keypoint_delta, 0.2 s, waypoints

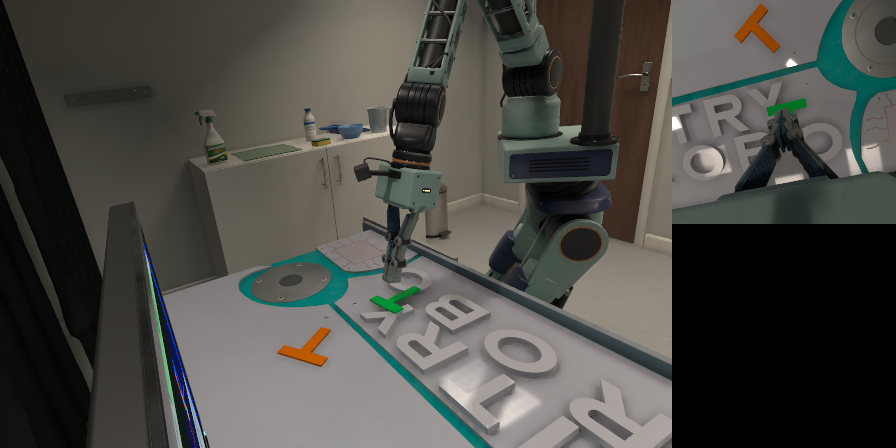R 61 327 620, -24 96 -13, -48 -1 88, 0. Camera 398, -4 34 94, 99 12 0

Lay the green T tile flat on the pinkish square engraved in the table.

R499503501520500467487501528
